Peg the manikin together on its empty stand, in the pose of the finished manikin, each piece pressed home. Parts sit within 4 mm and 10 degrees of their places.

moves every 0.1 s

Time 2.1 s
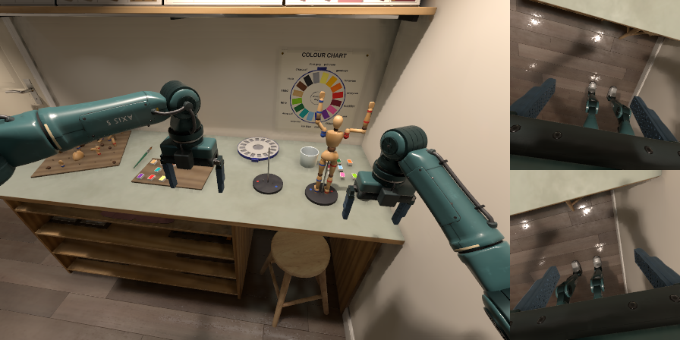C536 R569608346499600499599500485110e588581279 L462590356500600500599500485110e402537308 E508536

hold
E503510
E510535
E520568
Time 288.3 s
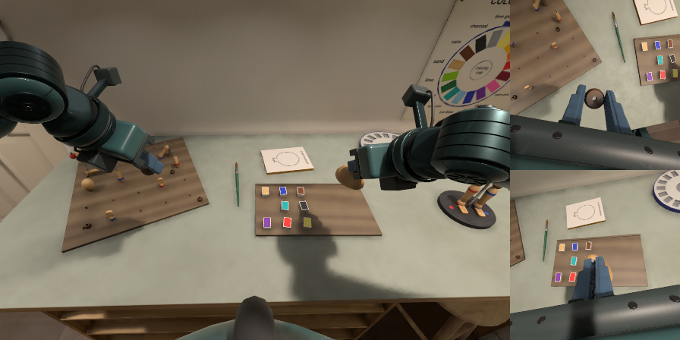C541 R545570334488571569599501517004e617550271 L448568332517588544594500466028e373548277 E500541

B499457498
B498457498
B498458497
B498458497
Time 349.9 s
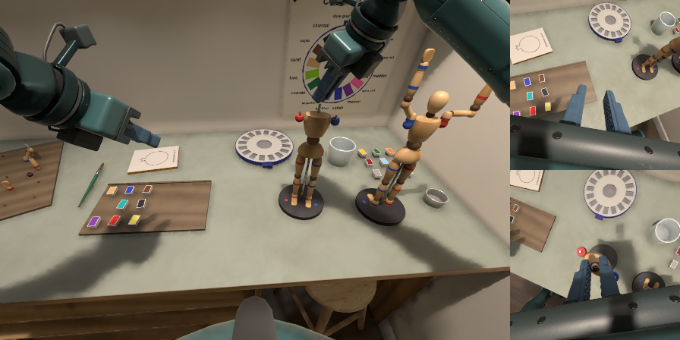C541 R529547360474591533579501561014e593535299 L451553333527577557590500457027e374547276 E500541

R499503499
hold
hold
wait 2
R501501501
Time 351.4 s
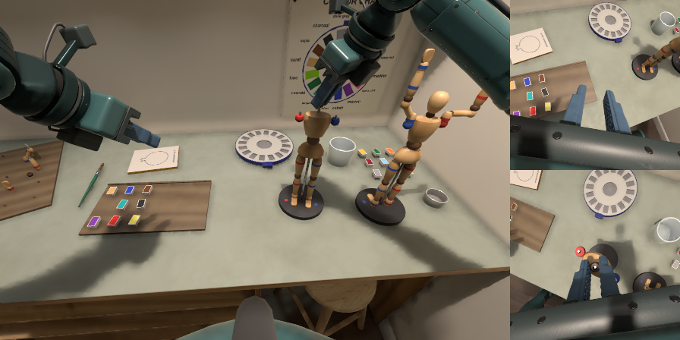C541 R529550360474591533579501561014e594536299 L451553333527577557590500457027e374547276 E500541

R500502500
R500504500
R500506500
R500506500
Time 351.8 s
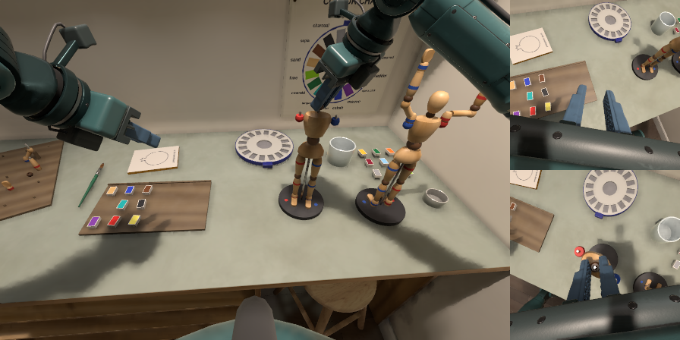C541 R529551360474591533579501561014e594537298 L451553333527577557590500457027e374547276 E500541

R500506500
R500505500
R500504500
R500504500
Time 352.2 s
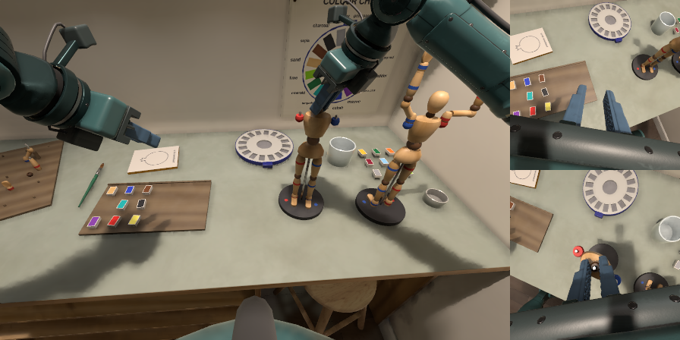C541 R529553360474591533579500561014e595538298 L451553333527577557590500457027e374547276 E500541

hold
R500504500 L500500501
R500505500
hold
L500500500
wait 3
R500503500
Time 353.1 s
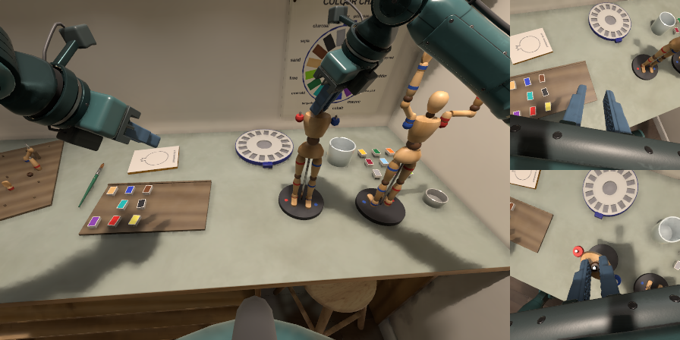C541 R529553360474590534579500561014e595538298 L451553333527577557590500457027e374547276 E500541

R500501500499500499514
hold
hold
hold
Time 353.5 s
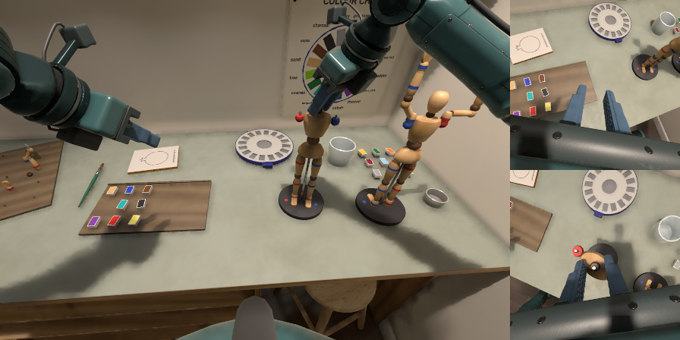C541 R529554360475591533579500561028e594538298 L451553333527577557590500457027e374547276 E500541

R499499500
hold
hold
hold
R504492496
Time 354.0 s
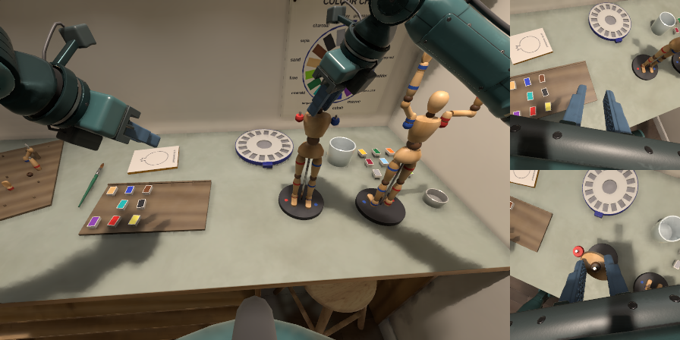C541 R529553360475591533579500561028e594538298 L451553333527577557590500457027e374547276 E500541

R507485491
R511484486
R514489483
R517494479500501501500e520497485
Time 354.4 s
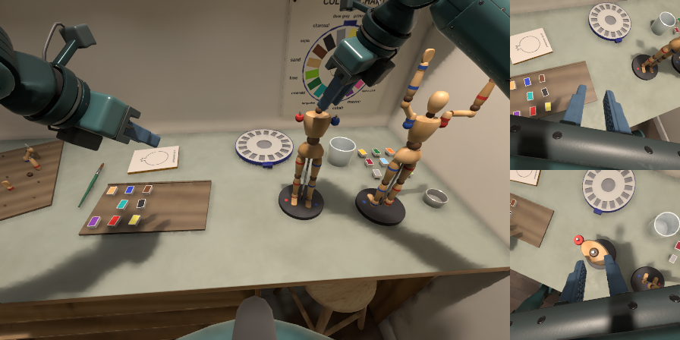C541 R532548356474591533579500561028e598536296 L451553333527577557590500457027e374547276 E500541

R519497474500502501500
R517501472500505500500
R512505472501509501500
R508509474502512501500
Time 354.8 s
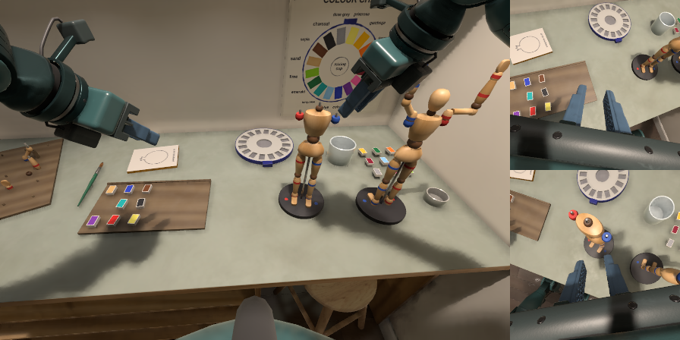C541 R540547344476590536584500555028e607536288 L451552333527577557590500457027e374547276 E500541

R507510476502513501500
R506509479502513501500
R505508481501512501500
R504507483501510501500
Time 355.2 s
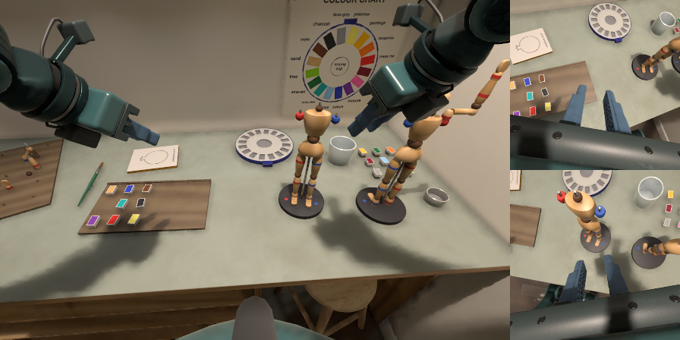C541 R542551334482588543592500538028e613537282 L451552333527577557590500457027e374547276 E500541

R504507485501509501500
R504507486502509501500
R505506488501508501500
R503504492
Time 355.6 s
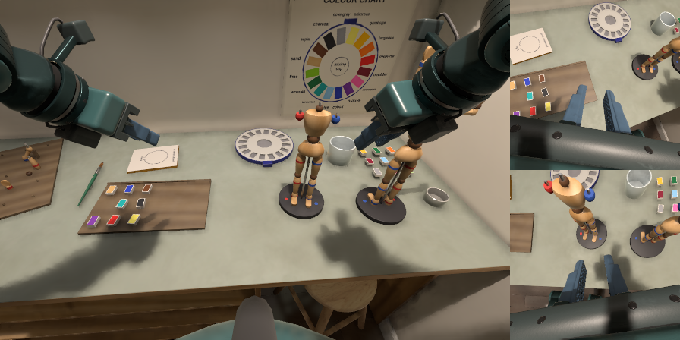C541 R544553328487587547597501526028e615538279 L451552333527577557590500457027e374547276 E500541

R501501497500501500500
R500500500
hold
hold
B500501500
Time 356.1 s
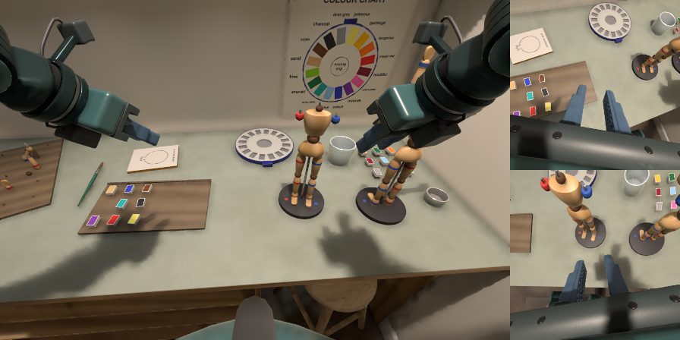C541 R545554328487587547597501525028e616538278 L451552333527577557590500457027e374547276 E500541

B500503500
B500505500
B501507501
B501510501
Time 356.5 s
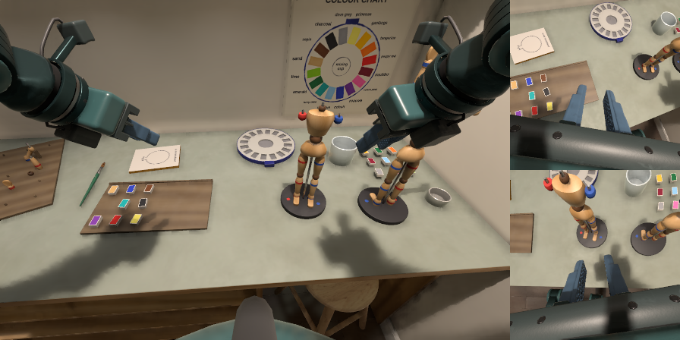C541 R545554328487587547597501525028e616538278 L451552333527577557590500457027e374547276 E500541

B501512501
B501514500
B501515501
B501517501
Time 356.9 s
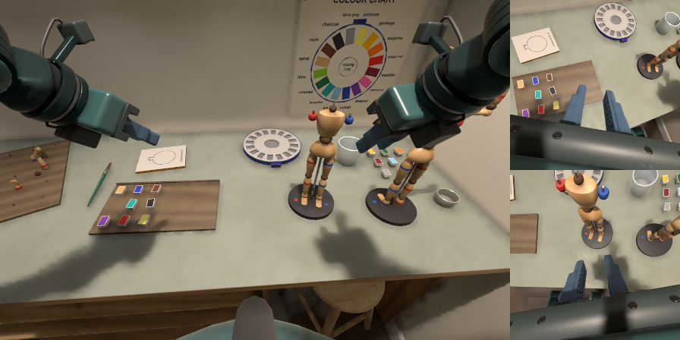C541 R545554328487587547597501525028e615538278 L451552333527577557590500457027e374547276 E500541

B501519501
B501522501
B502524501
B502525501
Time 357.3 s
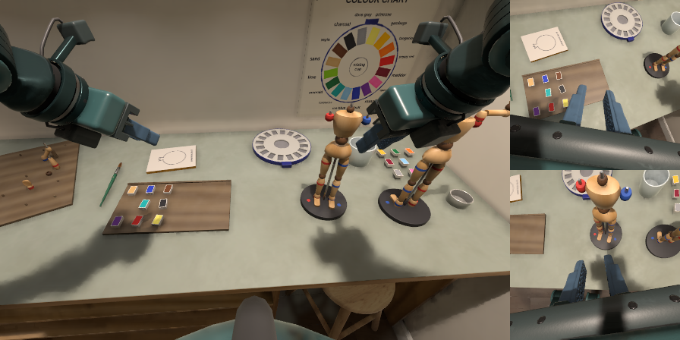C541 R545554328487587547597501525028e616538278 L451552333527577557590500457027e374547276 E500541

B502526502
B502528502
B502530502
B502532501
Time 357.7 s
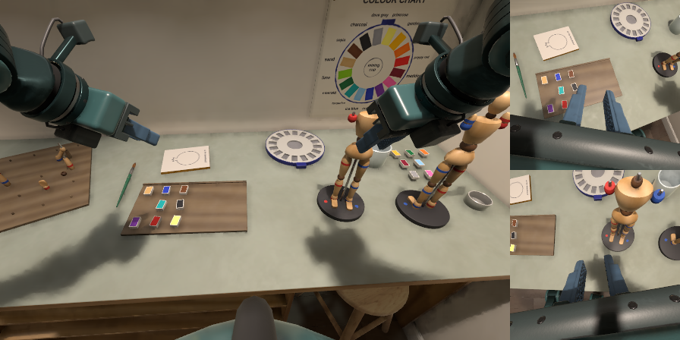C541 R545554328487587547597501525028e616538278 L451552333527577557590500457027e374547276 E500541

B502533502
B502534502
B503535502
B503536502
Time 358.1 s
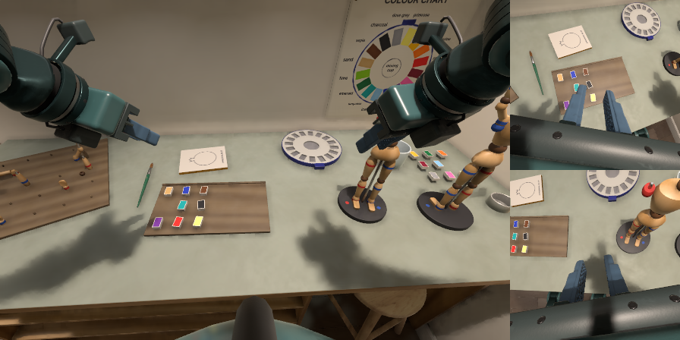C541 R545554328487587547597501525028e616538278 L451552333527577557590500457027e374547276 E500541

B503538502
B502539502
B502539502
B503539502
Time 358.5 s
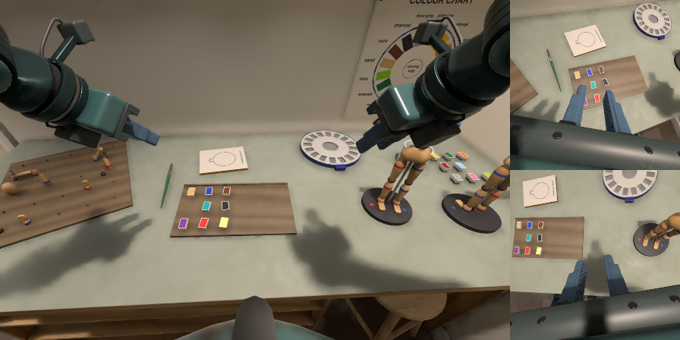C541 R545554328487587547597501525028e616538278 L451552333527577557590500457027e374547276 E500541

B503540502
B503541502
B503542503
B503542503
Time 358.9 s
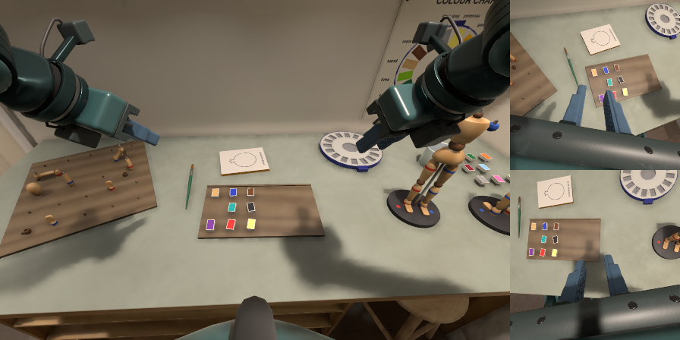C541 R545554328487587547597501525028e616538278 L451552333527577557590500457027e374547276 E500541

B503542502
B503542502
B503542502
B503542503
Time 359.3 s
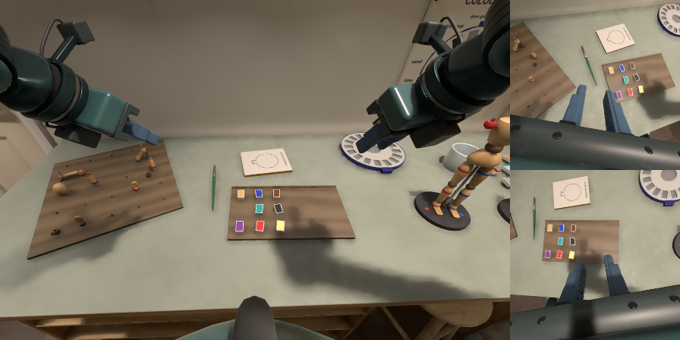C541 R545554328487587547597501525028e616538278 L451552333527577557590500457027e374547276 E500541

B503542502
B502541502
B502540502
B503540503
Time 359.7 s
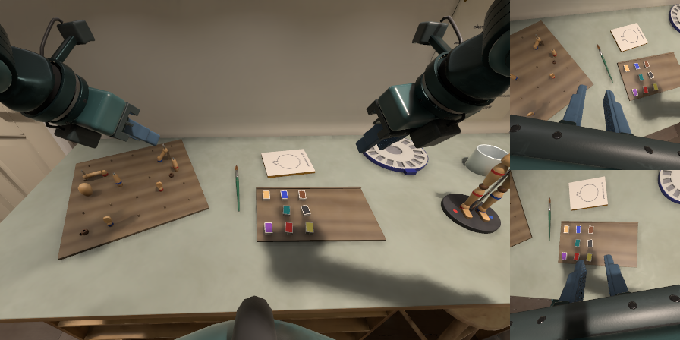C541 R545554328487587547597501525028e616538278 L451552333527577557590500457027e374547276 E500541

B503540502
B503539502
B502538502
B502537502
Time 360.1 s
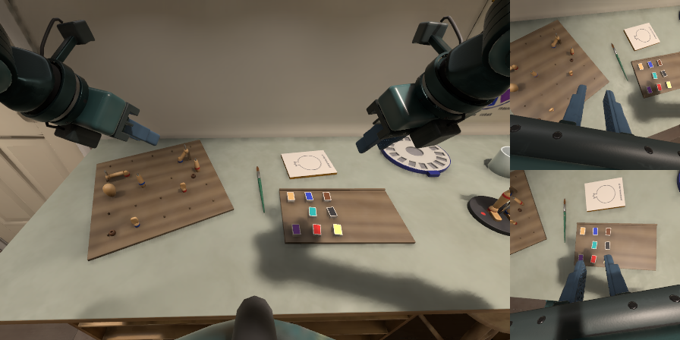C541 R545554328487587547597501525028e616538278 L451552333527577557590500457027e374547276 E500541

B502535502
B503534502
B503533502
B502532502
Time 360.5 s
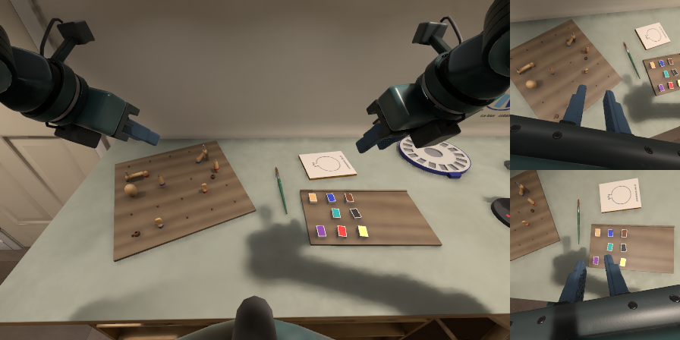C541 R545554328487587547597501525028e615538278 L451552333527577557590500457027e374547276 E500541

B502531502
B502529502
B502527501
B502525501
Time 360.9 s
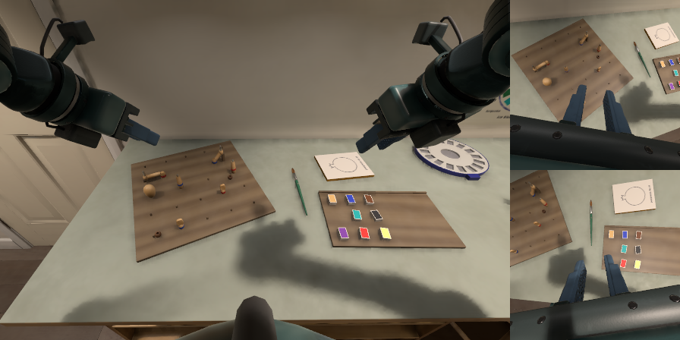C541 R545554328487587547597501525028e616538278 L451552333527577557590500457027e374547276 E500541

B502524501
B501522502
B501520501
B501518501
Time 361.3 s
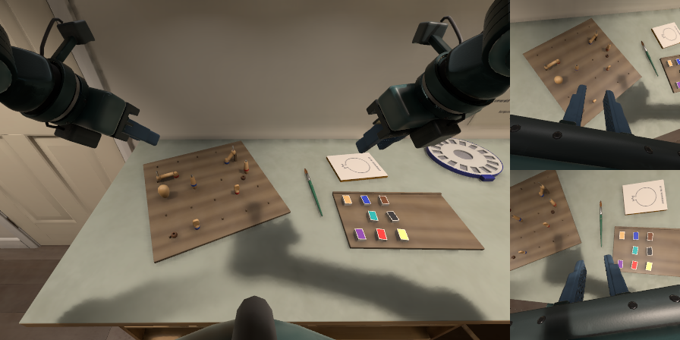C541 R545554328487587547597501525028e616538278 L451552333527577557590500457027e374547276 E500541

B501516501
B501514501
B501512501
B501510500
